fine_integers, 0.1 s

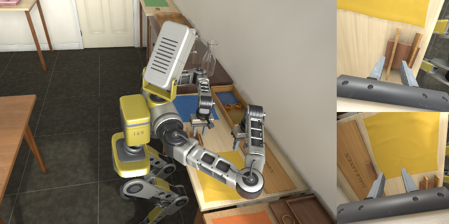R 367 -226 145, 0 0 -100, -100 10 0, 40. L 262 -26 59, 0 0 -100, -98 17 0, 38. Base. Camera -198 -786 936, 26 71 -65, 95 -29 6
36709,-22604,14497,-21063,23264,15,3998,26187,-2580,5947,20191,-24039,62,3828,0,0,0

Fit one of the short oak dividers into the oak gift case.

36711,-22604,14493,-21062,23266,16,3998,26370,-2896,4368,20191,-24036,48,2928,20,1,-2
